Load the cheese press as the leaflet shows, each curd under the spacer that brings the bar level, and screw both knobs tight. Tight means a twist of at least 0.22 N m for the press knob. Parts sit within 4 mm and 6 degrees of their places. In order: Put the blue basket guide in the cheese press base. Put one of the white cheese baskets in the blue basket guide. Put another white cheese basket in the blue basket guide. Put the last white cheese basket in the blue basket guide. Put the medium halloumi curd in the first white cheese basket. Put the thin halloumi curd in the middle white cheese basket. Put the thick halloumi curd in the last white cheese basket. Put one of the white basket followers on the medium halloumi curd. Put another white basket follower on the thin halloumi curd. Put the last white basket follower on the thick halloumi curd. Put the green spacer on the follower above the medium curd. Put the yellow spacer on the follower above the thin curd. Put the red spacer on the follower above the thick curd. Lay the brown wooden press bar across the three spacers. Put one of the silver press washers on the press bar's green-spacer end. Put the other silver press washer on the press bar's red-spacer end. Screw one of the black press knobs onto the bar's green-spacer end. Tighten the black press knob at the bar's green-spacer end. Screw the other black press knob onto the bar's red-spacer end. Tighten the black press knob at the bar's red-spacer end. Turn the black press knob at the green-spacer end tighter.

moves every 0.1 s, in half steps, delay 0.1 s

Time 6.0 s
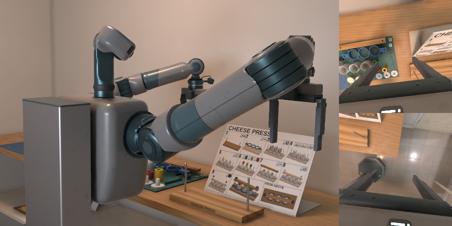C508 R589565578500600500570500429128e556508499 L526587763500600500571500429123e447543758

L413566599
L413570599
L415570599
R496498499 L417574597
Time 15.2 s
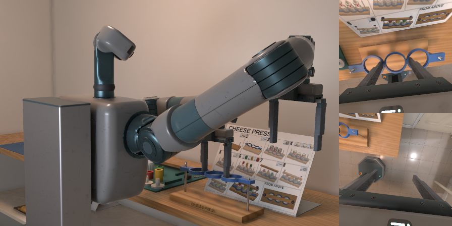C508 R589565578500600500570500429128e556508500 L544616680500600494571496429094e481562740

L496594499510500500500
L496590499508500500500
L496572499
L496552499
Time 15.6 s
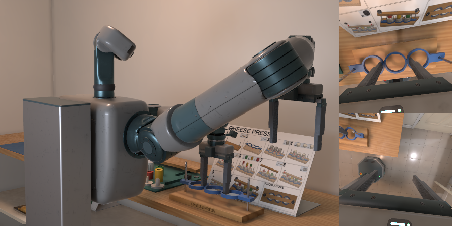C508 R589565578500600500570500429128e556508500 L544631680499600499571500429094e482570739

L496530499
L498516500
hold
hold
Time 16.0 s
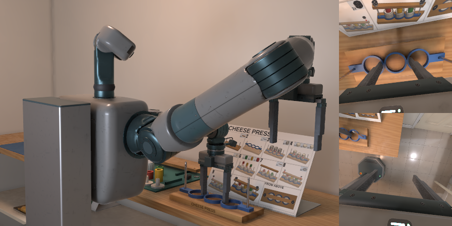C508 R589565578500600500570500429128e556508500 L544638680500600500571500429094e481574738

L496500499500500500514
L496500499500500500512
hold
hold
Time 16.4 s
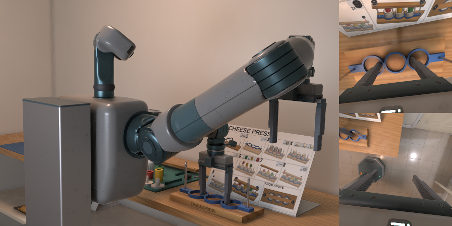C508 R589565578500600500570500429128e556508500 L544639680500600499571500429106e481574738

L498496500
L498474502
L498446502500498500497
L494408507500494500507
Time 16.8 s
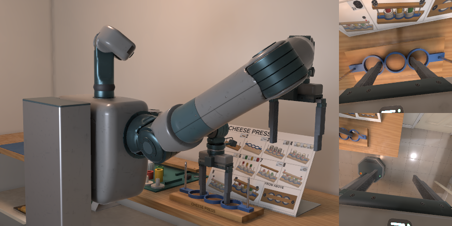C508 R589565578500600500570500429128e556508500 L544637680500600500571500429103e482574738

L487382514500490500497
L478368526500486500500
L469366541500484500497
L459374559500482500500
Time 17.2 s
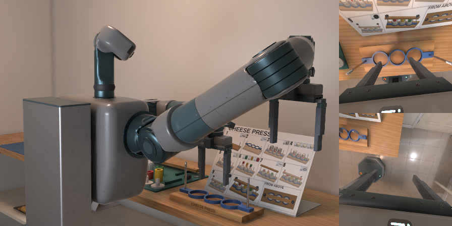C508 R589565578500600500570500429128e556508500 L542619683500600500575500433097e481564740

L450384574500480500497
L439402588500478500500
L433418599500478502497
L427436608500478502500
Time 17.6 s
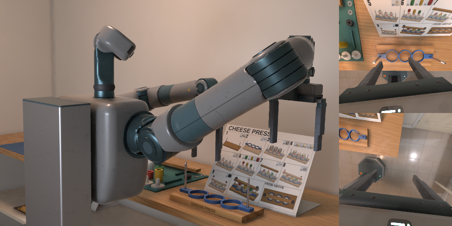C508 R589565578500600500570500429128e556508500 L534600695500600500582499442091e472552747

L422450615500476502497
L419466618500476500500
L418478622502476500500
L418490622502476500500
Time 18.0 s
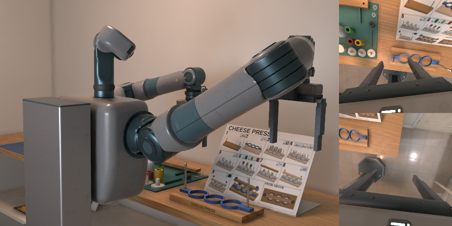C508 R589565578500600500570500429128e556508500 L522593714500600499589499454088e455549755

L418500622502474500500
L418510622500474502500
L418516622500474500503
L418522622500476500500
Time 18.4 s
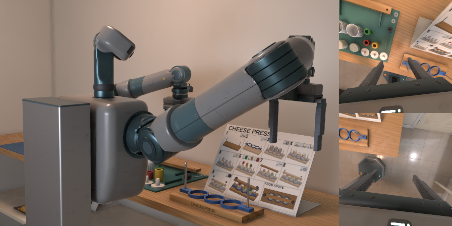C508 R589565578500600500570500429128e556508499 L510593734500600499594500467088e436550762

L418528620502476500496
L418532620502476500500
L419536618502476500500
L421542617502478500500
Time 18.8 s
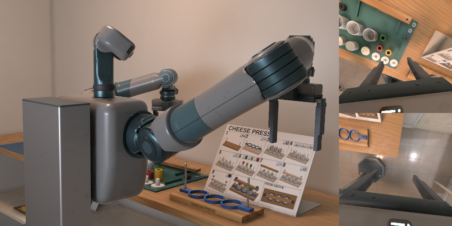C508 R589565578500600500570500429128e556508499 L497598754500600499598500480086e418555764

L421546617502478500500
L424552615502480500500
L424558611502480500500
L431564600500484500500
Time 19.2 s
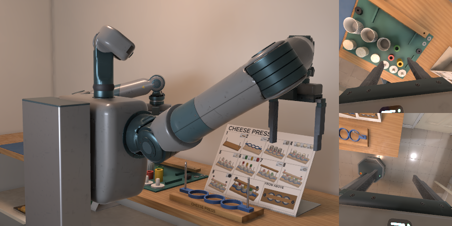C508 R589565578500600500570500429128e556508499 L485605773500600499600500492086e405559765

L439570588502486500500
L457568561502490500500
L472562537502492500500
L487544516
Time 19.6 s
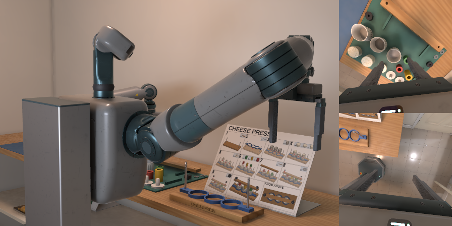C508 R589565578500600500570500429128e556508500 L476617787500600499600500500086e396564764

L495526505
L498512500
hold
hold
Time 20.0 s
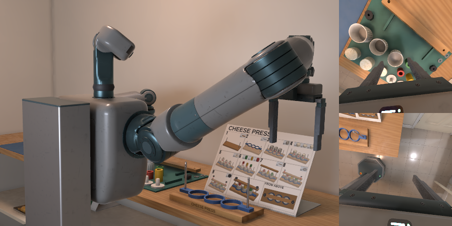C508 R589565578500600500570500429128e556508500 L475622788500600499600500501086e395566763

hold
L498500500
L498514500
L498534500
L498550500
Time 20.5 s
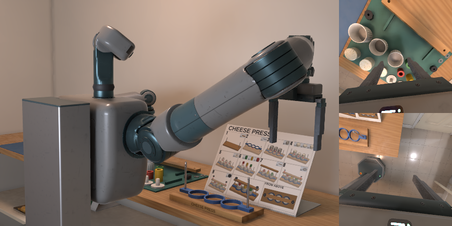C508 R589565578500600500570500429128e556508500 L475623788500600500600500501086e395566763

L498560500
L498554500
L498544498
L498528498
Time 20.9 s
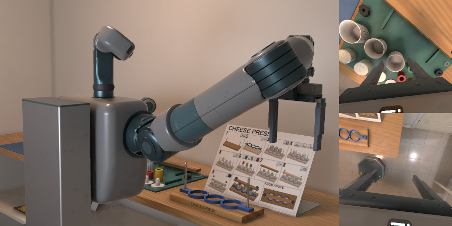C508 R589565578500600500570500429128e556508500 L475632789500600499600500501086e395570763

L498514498500500500472
hold
hold
hold
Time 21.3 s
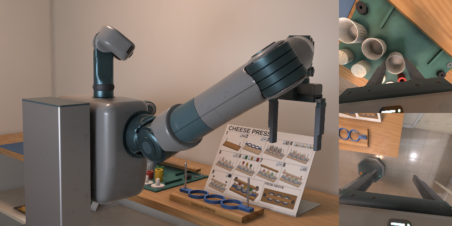C508 R589565578500600500570500429128e556508500 L475635788500600499600500501064e394571763

hold
L498500500500500500492
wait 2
L498490500
L498466498
L503436495
L507402487
L518384473
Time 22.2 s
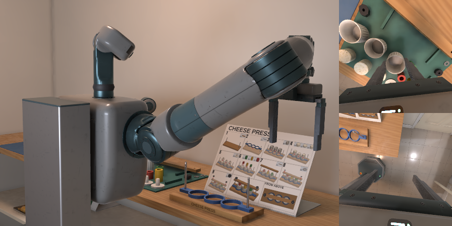C508 R589565578500600500570500429128e556508500 L476629788500600500600500501064e395570763

L530378453
L542386435
L553400419
L559414408
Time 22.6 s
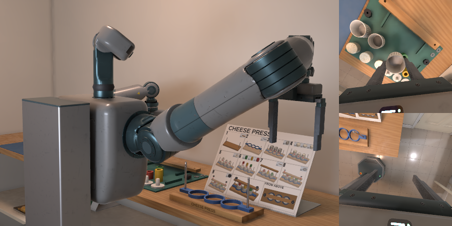C508 R589565578500600500570500429128e556508500 L481610781500600500600500501064e399563764

L565430399
L569442393
L573452390
L574462386
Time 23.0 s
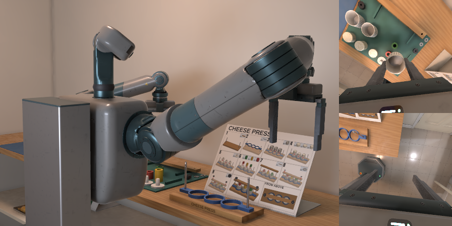C508 R589565578500600500570500429128e556508500 L492599764500600500600500501064e409558765

L576470385
L577478383
L577484383
L577490381
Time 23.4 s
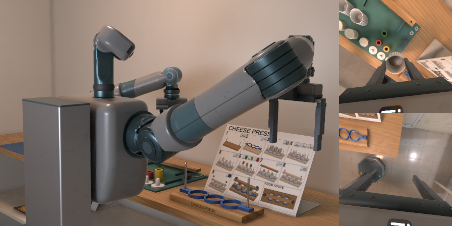C508 R589565578500600500570500429128e556508500 L504594746500600500600500501064e425556764

L577494381
L577500381
L577504383
L575508383
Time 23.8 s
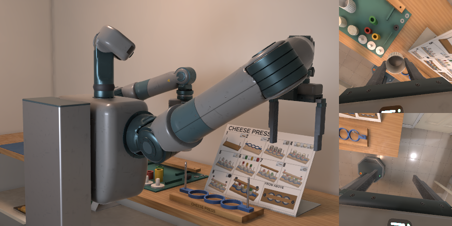C508 R589565578500600500570500429128e556508500 L517594726499600500600501501064e442554760

L575512383
L575516383
L576520385
L576524385
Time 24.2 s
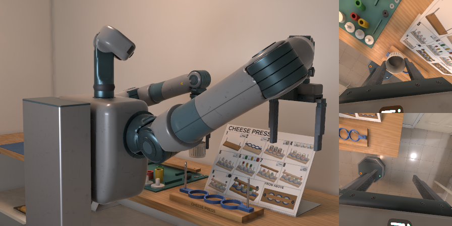C508 R589565578500600500570500429128e556508500 L530596707499600500600501501064e461554753

L576528387500500498500
L574532386
L572538388
L571546390
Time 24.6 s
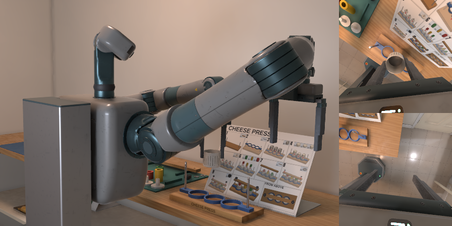C508 R589565578500600500570500429128e556508500 L543601688499600500600501501064e478555742

L569556393
L562568404
L551578421
L533582446
